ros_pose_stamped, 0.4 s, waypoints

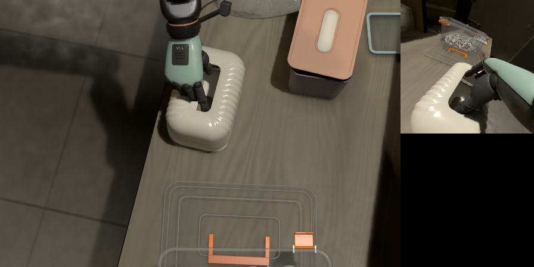R 562 -150 105, 27 -5 -96, 6 -100 7, 55, tips 15 -1 126, 25 95 128, 5 44 73, -11 40 64, -27 38 58. Camera 676 -656 1312, -8 32 -94, 98 22 -1
pose: {position: {x: 0.5622, y: -0.1497, z: 0.1046}, orientation: {x: 0.990, y: 0.036, z: 0.134, w: 0.032}}
gripper: {position: 0.0554}
thumb: {thumb_x: 0.0152, thumb_y: -0.0011, thumb_z: 0.1260}
index: {index_x: 0.0248, index_y: 0.0947, index_z: 0.1275}
middle: {middle_x: 0.0050, middle_y: 0.0439, middle_z: 0.0725}
ring: {ring_x: -0.0113, ring_y: 0.0400, ring_z: 0.0643}
little: {little_x: -0.0271, little_y: 0.0377, little_z: 0.0583}

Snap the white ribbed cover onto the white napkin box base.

pose: {position: {x: 0.5611, y: -0.1474, z: 0.0938}, orientation: {x: 0.990, y: 0.035, z: 0.134, w: 0.026}}
gripper: {position: 0.0626}
thumb: {thumb_x: 0.0147, thumb_y: -0.0056, thumb_z: 0.1250}
index: {index_x: 0.0257, index_y: 0.0994, index_z: 0.1265}
middle: {middle_x: 0.0050, middle_y: 0.0439, middle_z: 0.0724}
ring: {ring_x: -0.0113, ring_y: 0.0400, ring_z: 0.0642}
little: {little_x: -0.0270, little_y: 0.0377, little_z: 0.0589}
